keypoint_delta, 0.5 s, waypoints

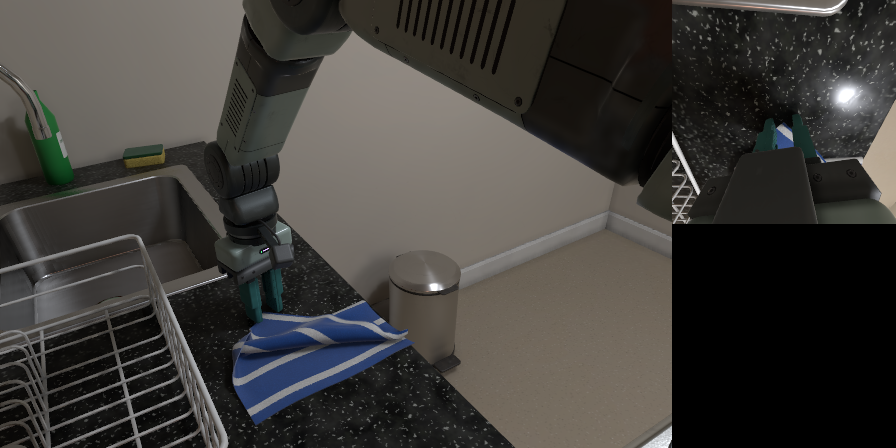R -129 460 590, 0 100 0, 73 0 68, 25. Camera 1383, -3 49 87, 100 5 0

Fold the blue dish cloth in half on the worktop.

R501502500508500509489500491
